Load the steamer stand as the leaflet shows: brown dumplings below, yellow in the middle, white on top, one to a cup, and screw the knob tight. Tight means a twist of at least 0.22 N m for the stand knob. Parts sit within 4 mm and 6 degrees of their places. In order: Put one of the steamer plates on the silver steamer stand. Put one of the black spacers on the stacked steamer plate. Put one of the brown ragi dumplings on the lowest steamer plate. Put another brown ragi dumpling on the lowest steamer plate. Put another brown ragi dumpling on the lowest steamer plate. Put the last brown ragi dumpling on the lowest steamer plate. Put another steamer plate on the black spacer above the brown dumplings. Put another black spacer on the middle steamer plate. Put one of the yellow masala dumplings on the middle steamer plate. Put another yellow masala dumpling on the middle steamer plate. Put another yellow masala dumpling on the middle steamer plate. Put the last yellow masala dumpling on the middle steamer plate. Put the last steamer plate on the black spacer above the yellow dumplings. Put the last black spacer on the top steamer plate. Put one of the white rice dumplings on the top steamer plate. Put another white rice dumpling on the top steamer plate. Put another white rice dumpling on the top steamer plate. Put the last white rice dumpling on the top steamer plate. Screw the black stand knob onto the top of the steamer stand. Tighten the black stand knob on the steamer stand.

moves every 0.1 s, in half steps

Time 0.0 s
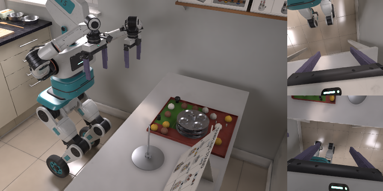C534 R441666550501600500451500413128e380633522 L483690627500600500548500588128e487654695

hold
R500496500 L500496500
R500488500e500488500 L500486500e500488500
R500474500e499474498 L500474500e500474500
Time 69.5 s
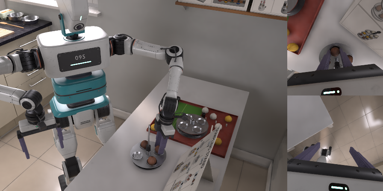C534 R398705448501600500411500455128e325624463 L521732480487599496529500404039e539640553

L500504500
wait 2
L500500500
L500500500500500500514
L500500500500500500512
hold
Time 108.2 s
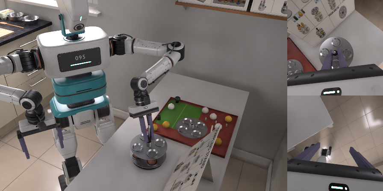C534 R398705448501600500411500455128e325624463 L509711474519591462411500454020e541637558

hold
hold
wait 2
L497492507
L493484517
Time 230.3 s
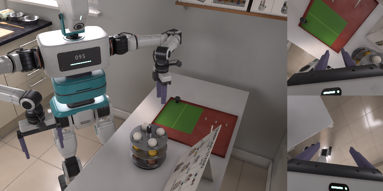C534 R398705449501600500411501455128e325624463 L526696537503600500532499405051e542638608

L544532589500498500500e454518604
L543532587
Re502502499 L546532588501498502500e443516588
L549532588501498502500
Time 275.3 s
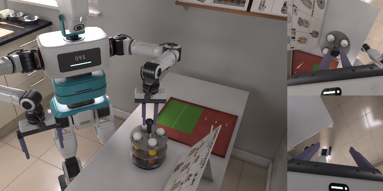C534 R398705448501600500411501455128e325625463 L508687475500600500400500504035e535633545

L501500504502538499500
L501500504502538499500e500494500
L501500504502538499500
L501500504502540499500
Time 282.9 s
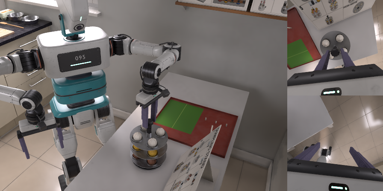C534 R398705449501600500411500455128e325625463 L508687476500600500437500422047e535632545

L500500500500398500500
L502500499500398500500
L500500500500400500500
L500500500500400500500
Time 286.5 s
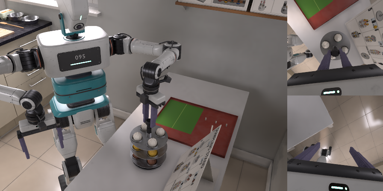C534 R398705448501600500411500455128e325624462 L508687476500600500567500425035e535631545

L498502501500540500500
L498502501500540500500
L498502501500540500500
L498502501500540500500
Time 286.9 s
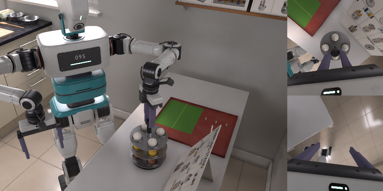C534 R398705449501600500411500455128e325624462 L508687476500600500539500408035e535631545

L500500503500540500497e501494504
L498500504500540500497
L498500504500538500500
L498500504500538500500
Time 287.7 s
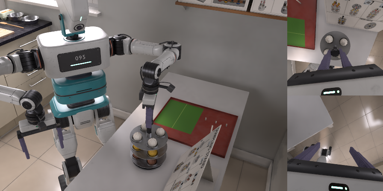C534 R398705448501600500411500455128e325625463 L509687476500600500481500402035e535631545

L498500504500540500500
L498500504501540502500
L498500504501540502500
L498500504500540500500
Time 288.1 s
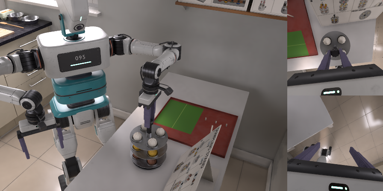C534 R398705448501600500411500455128e325625463 L509687475500600499457500410035e535632545

L499500506500538500500
L499500506501538502500
L499500506501540502500
L499500506501540502500
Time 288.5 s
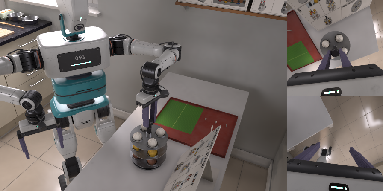C534 R398705448501600500411501455128e325625463 L508687475500600499430499428035e535632545

L499500506502540499500
L499500506502540499500
L499500506501540502500
L499500506503540500500
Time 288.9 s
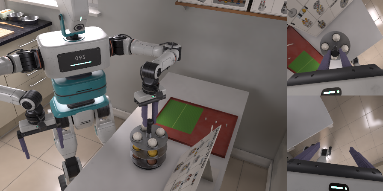C534 R398705448501600500411501455128e325625463 L508687475500600499412499452035e535633545

L500500507503538500500
L502500506501538502500
L502500506500540500500
L502500506502540499500
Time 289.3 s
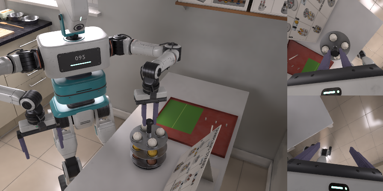C534 R398705448501600500411501455128e325625463 L508687475500600499402499480035e535633545

L502500506503538500500
L502500506503538500500
L502500506502540499500
L502500506502540499497
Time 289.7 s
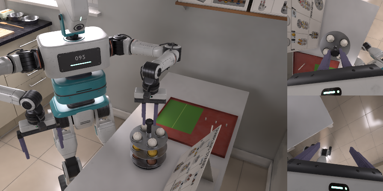C534 R398705448501600500411501455128e325625463 L508687475500600499400500509035e535633545

L502500506502540499500
L502500506502540499500e501494502
L502500506503538500497
L504500505502538499497
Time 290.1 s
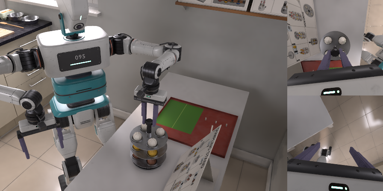C534 R398705448501600500411501455128e325624462 L508687475499600500407499537035e535633545

L504500505502540499500
L504500505502540499500
L504500505502538499497
L504500505502538499497
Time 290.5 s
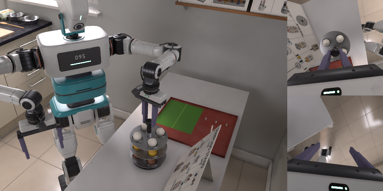C534 R398705448501600500411501455128e325624462 L508687475499600500422500562035e535633545

L504500505502540499497
L504500505502540499497
L504500505502538499500
L504500505502538499500
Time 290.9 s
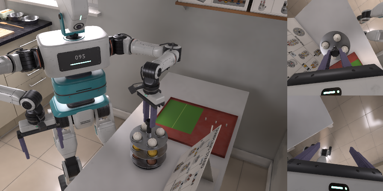C534 R398705448501600500411501455128e325624462 L508687475500600500443500582035e535634545

L504500505502540499500
L504500505502540499500
L504500505502538499500
L504500505502538499500
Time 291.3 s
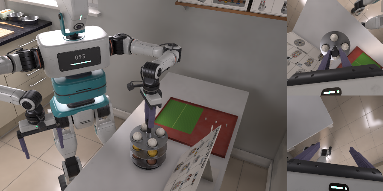C534 R398705448501600500411501455128e325624462 L508687476500600500469500595035e535634545

L504500505502540499500
L504500505502540499500
L502500503502538499500
L504498502502538499500
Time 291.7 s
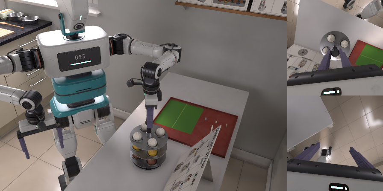C534 R398705448501600500411501455128e325624462 L508687476500600500498500600035e535634545

L504498502500540500500
L504498502500540500500
L502498503502538499500
L504500502502538499500
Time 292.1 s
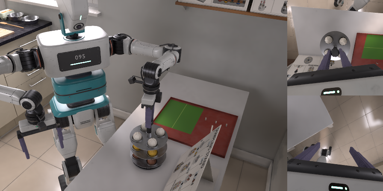C534 R398705448501600500411501455128e325624462 L508687476500600500527500596035e535634545

L504500502500540500500
L504500502500540500500
L504498502502538499500
L504500502502538499500
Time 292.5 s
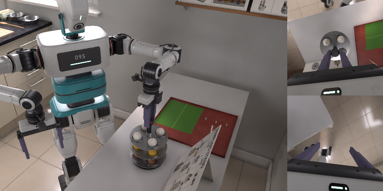C534 R398705448501600500411501455128e325624462 L508687476500600500551500586035e535635544

L504500502500538500500
L504500502499540498500
L504500502499540498500
L503500500500538500500
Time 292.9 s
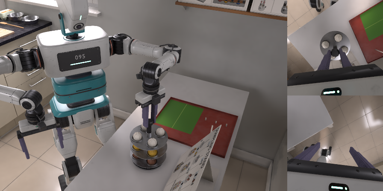C534 R398705448501600500411501455128e325624462 L508687476500600500576500565035e535635545

L503500500502538499500
L503500500502540499500
L503500500500540500500
L501500502500538500500
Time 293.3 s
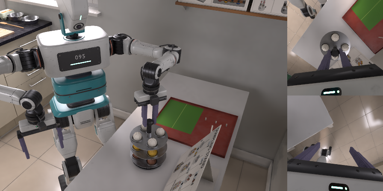C534 R398705449501600500411501455128e325624462 L508687476500600500590500543035e535635544

L501500502500538500497
L501500502500538500497
L501500502500538500497
L501500502500540500497
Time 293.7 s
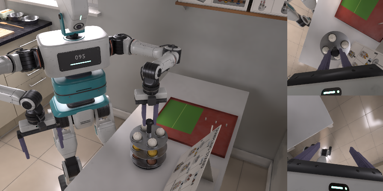C534 R398705448501600500411501455128e325624462 L508687476500600500599500516035e535635544

L501500502500538500497
L501500502500530500497e499492498
L500500500500522500497
L501500502500512500497
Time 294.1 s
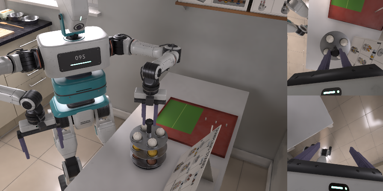C534 R398705449501600500411500455128e325624463 L508687476500600500599500489035e535635544

L501500502500504500497
hold
L501500502500500500497
L500500500500500500512
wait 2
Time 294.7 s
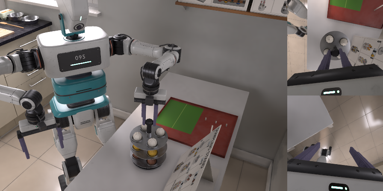C534 R398705448501600500411501455128e325624463 L508687476500600500599500487039e535635544

hold
L500498500500496500500
L500498500500484500500
L500500500500466500500
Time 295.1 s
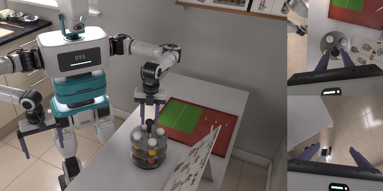C534 R398705449501600500411500455128e325624463 L508687476500600500600500492047e535635544

L500500500500436500500
L501500502500412500500
L501500502500402500500
L500500500500398500500
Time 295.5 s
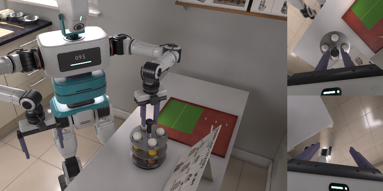C534 R398705449501600500411500455128e325624463 L508687476500600500587500550047e535635545

L500500500500398500500
L500500500500400500500
L500500500500400500500
L500500500500398500500
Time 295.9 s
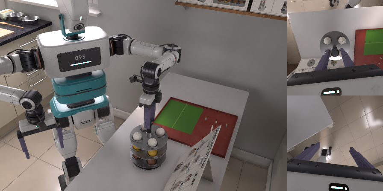C534 R398705449501600500411500455128e325624463 L508687476500600500527500596047e535635545

L500500500500398500500e500492500
L500500500500400500500
L500500500500400500500
L500502500500398500500
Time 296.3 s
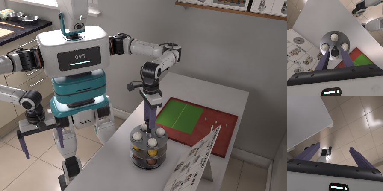C534 R398705449501600500411500455128e325624462 L508687476500600501461500592047e535633545

L500500500500398500500
L500500500500400500500
L500500500500400500500
L500500500500398500500
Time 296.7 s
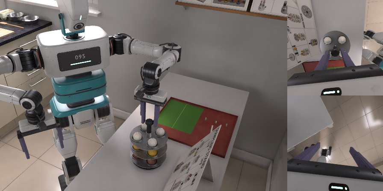C534 R398705449501600500411500455128e325624462 L508687475500600501405499530047e535634545

L499500498500398500500e500490503
L500500500500400500500
L500498500499400498500
L500498500499398498500
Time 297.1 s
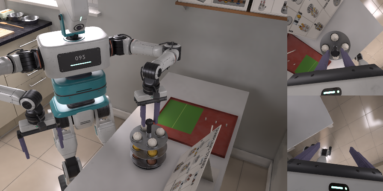C534 R398705448501600500411500455128e325625463 L508687475499600500407499464047e535632545

L500500500500398500500
L500500500500400500500
L500500500500400500500
L500498500500398500500
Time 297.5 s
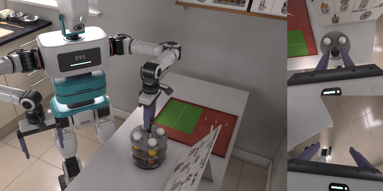C534 R398705448501600500411501455128e325625463 L509687476500600500467500405047e535632545

L500500500500398500500
L500500500500400500500
L500500500500400500500
L500500500500404500500
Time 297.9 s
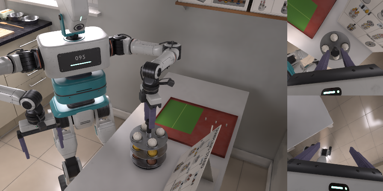C534 R398705449501600500411500455128e325625463 L509687476500600499543499410047e535631545

L500500500500426500500
L500500500500452500500e500492500
L500500500500476500500
hold
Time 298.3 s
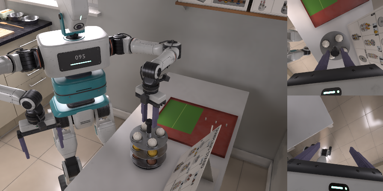C534 R398705449501600500411501455128e325624462 L508687476501600500575499434047e535630545

hold
L500500500501500502497
hold
hold
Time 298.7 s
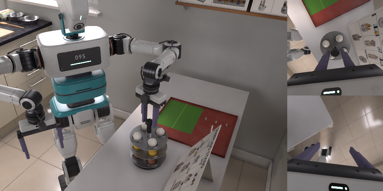C534 R398705449501600500411500455128e325624462 L508687476500600500575500434047e535630545

hold
L500500500499500498497
hold
L500500500500500500497
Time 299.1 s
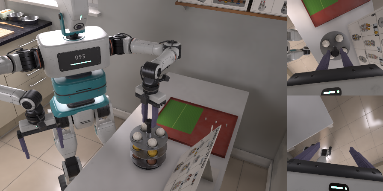C534 R398705449501600500411500455128e325624462 L508687476501600500575499434041e535630545

hold
L500500500500500500497
hold
L500500500500500500497
hold
L500500500500500500497
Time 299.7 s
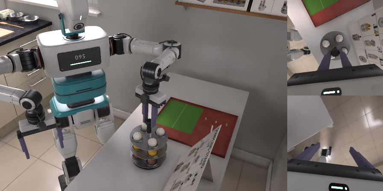C534 R398705449501600500411500455128e325624462 L508687476500600500575499434035e535630545

L500500500500500500497
L500500500500500500497
L500500500500500500497
L500500500500500500497
L500500500500502500497
L500500500500508500497
L500500500500516500497
L500500500500528500500
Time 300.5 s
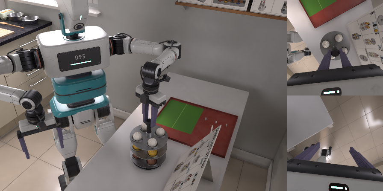C534 R398705449501600500411500455128e325624462 L508687476500600500571499429035e535630545

L500500500500536500500
L500500500500538500500
L500500500500538500500
L498500501500538500500
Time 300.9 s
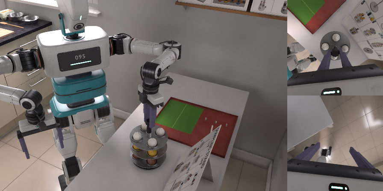C534 R398705449501600500411500455128e325624462 L508687476500600500552499414035e535631545

L498500501500538500500
L498500501500538500500
L498500501500540500500
L500500503500540500500
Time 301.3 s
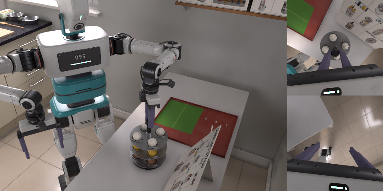C534 R398705448501600500411500455128e325624462 L509687476500600499521499402035e535631545

L500500503500538500500
L500500503500538500500
L498500504500538500500
L498500504500538500500
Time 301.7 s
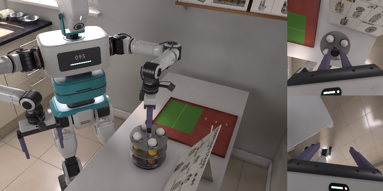C534 R398705448501600500411501455128e325624462 L509687476500600499495499400035e535632545

L498500504500538500500
L498498504500538500500
L498498504501540502500
L498500504501540502500
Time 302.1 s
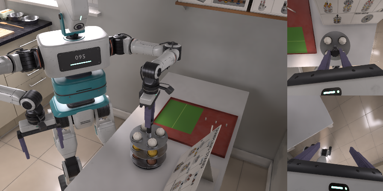C534 R398705448501600500411500455128e325624462 L509687476500600499462499407035e535632545

L498500504500538500500
L499500506502538499500
L499500506502538499500
L499500506501538502500
